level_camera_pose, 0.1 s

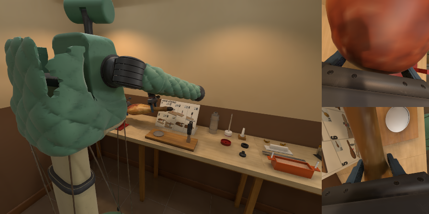R -48 489 1343, 19 98 -9, -45 0 -90, 57. L -305 572 1472, 55 80 -26, -43 0 -90, 110. Base. Camera 695, 1 32 95, 100 -3 0
R488622586519598491455500410057 L424643618555580474457500410110 B500500500

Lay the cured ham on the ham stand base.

R495619578520598491455501411047 L434639609555579473456501410110
